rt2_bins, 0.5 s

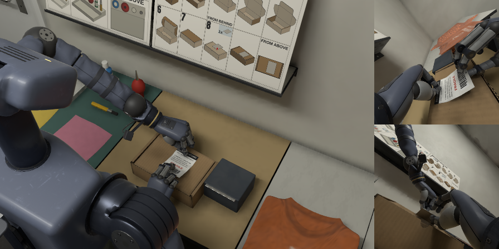R 381 -68 101, 95 3 -32, 32 1 95, 11, tips 16 34 124, 23 60 125, 7 60 124, -10 43 57, -22 41 52. L 474 -67 84, 6 -34 -94, -16 93 -34, 0, tips 8 -47 122, 17 -47 124, 6 -43 74, -10 -41 66, -21 -39 59. Base. Camera -189 -482 1135, 56 34 -76, 50 -87 -2

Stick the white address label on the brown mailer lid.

0 128 128 132 128 128 128 165 127 121 128 128 131 129 128 131 128 129 126 134 129 126 132 128 128 128 128 128 128 255 128 128 128 128 128 128 128 128 128 128 128 128 128 128 128 128 128 128
